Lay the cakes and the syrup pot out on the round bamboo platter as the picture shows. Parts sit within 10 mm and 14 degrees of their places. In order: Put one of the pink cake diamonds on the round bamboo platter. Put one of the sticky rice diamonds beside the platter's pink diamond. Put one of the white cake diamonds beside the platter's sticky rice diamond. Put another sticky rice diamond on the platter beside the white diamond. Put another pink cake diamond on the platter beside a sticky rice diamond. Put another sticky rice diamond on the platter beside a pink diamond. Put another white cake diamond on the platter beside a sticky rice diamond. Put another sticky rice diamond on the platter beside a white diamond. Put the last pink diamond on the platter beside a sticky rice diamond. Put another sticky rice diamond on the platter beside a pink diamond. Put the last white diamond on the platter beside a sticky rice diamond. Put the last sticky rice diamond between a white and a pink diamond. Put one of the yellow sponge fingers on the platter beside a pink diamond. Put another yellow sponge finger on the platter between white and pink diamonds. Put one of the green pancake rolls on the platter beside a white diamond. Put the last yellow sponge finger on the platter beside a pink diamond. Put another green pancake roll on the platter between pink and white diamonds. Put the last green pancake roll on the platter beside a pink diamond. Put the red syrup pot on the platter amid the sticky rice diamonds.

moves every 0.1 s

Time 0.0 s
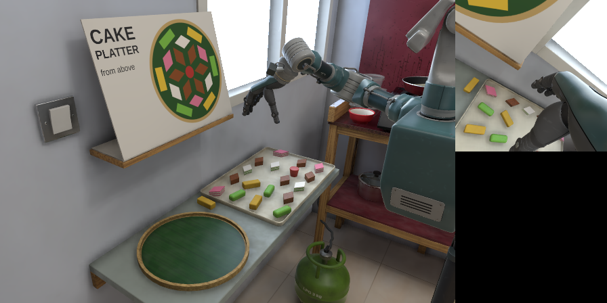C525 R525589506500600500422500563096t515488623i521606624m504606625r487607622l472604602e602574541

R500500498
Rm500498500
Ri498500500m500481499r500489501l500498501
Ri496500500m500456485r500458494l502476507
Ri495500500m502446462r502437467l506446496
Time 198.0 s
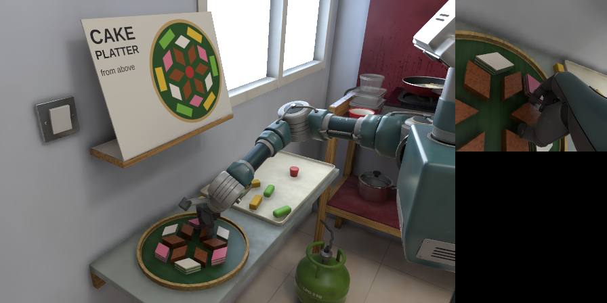C525 R485661455500600501456499590023t515520624i515573625m506543574r490542564l478541557e551588490

R501497498r500499501
R501494499r500498502l501498502
R500491500
R500490499l500499501
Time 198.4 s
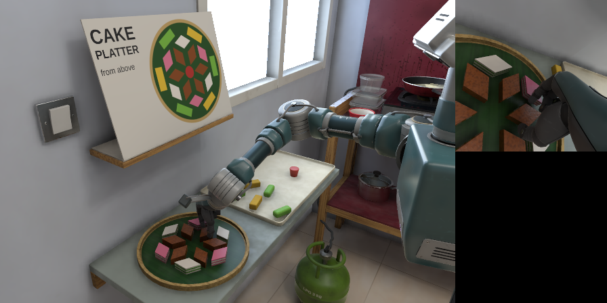C525 R485658455500600501456499590023t515520624i515573626m506544574r490540566l479539559e551586490

R501490498
R501492499
R500495500l501500500
hold
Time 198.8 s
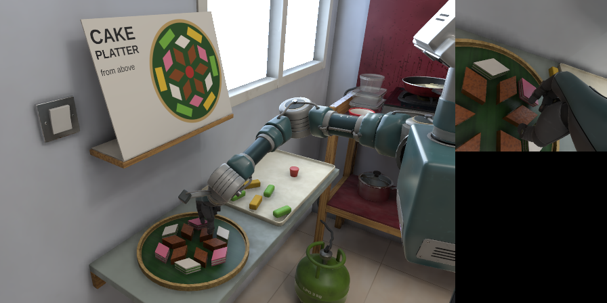C525 R485655455500600501456499590023t515520624i515573626m506544574r490540566l479539559e551585491

R501499499
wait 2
R500497500t500497500i500503500
R500494503t500492500i500508500
R500493508500499499500t500487500i500513500
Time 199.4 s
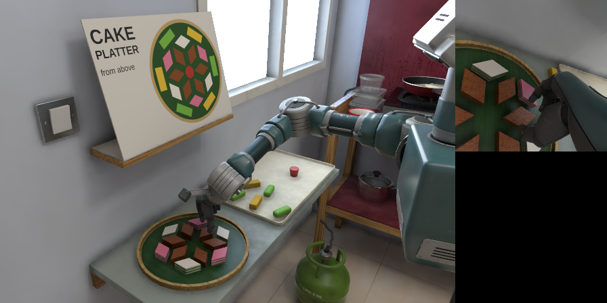C525 R485655455500600501456499590025t515519624i515575626m506544574r490540566l479539559e552584491

R500493513501498498500t500484500i500516500
R499495519503496497500i500511500
R499497524504493495500e508498508
R500499527506490493500
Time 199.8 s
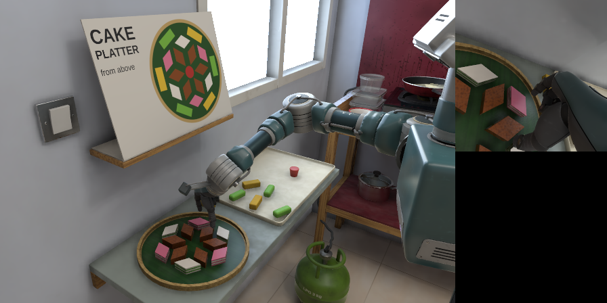C525 R484652464505600504450498587051t515502624i515592626m506544574r490540566l479539559e555582494

R501499528507489491500
R500499527507488491500
R499501526507488490500
R498501526508488491500
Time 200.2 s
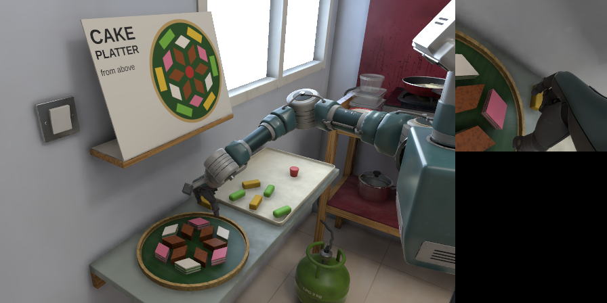C525 R484653477517597517436498577052t515501624i515592626m506544574r490540566l479539559e557580497

R498501528508488491500
R499500529507488491500
R499500528506490493500
R499502525504493495500
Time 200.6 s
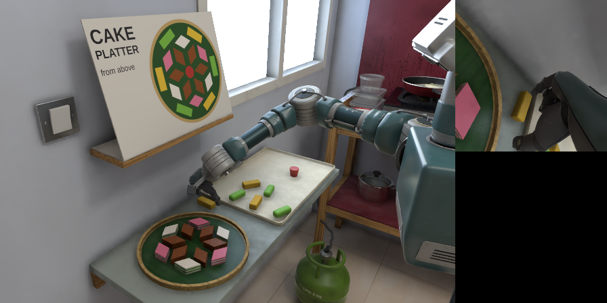C525 R483653490525592530423500564052t515501624i515592626m506544574r490540566l479539559e559578498

R498504520503496497500
R498504514
R498503508
hold
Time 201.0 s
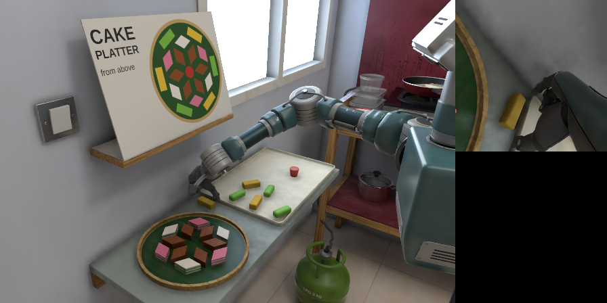C525 R482655497526591533421500562052t515501624i515592626m506544574r490540566l479539559e560579499

hold
R501499499
hold
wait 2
R499500498
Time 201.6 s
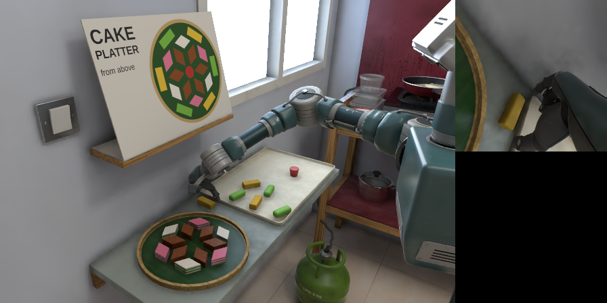C525 R482655497526591533421500562052t515501624i515592626m506544574r490540566l479539559e560579499

R498501497
R498504497
R498508497
R499511497
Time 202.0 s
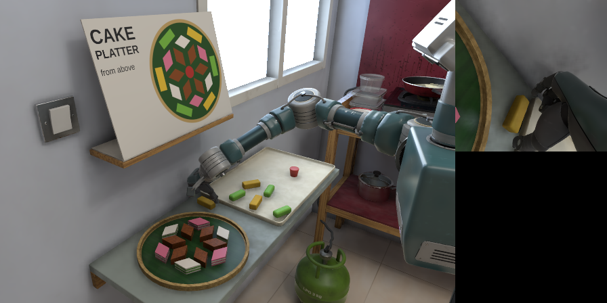C525 R481658496526591533421500562052t515501624i515592626m506544574r490540566l479539559e559580498

R499511497
R500510498
R501509498
R501507499
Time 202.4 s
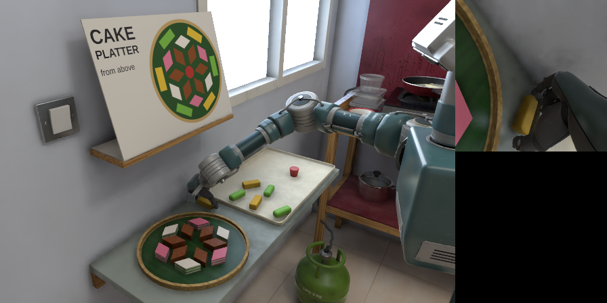C525 R481662496526591533421500562052t515501624i515592626m506544574r490540566l479539559e558583497

R500503499
R500501499
hold
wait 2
Rt500506500i500496500
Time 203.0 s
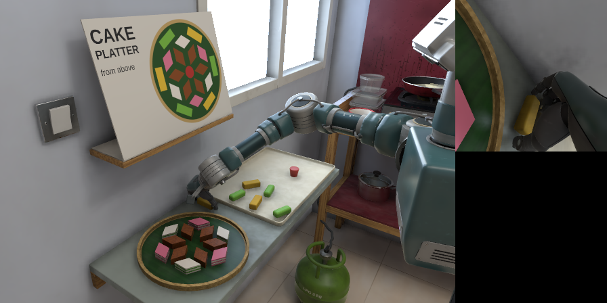C525 R481663496526591533421500562052t515501624i515592626m506544574r490540566l479539559e558583497

hold
Rt500505500i500496500
R501499499t500505500i500496500
Ri500496500
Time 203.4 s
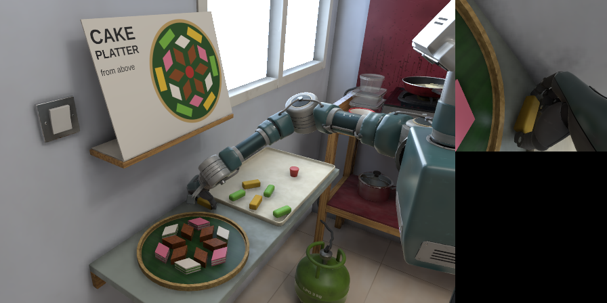C525 R481663496526591533421500562042t515508624i515587626m506544574r490540566l479539559e558583497

Ri500501500
Rt500504500i500497500r500500499
Rt500507500i500493500m500500497r500500497l500500498
hold
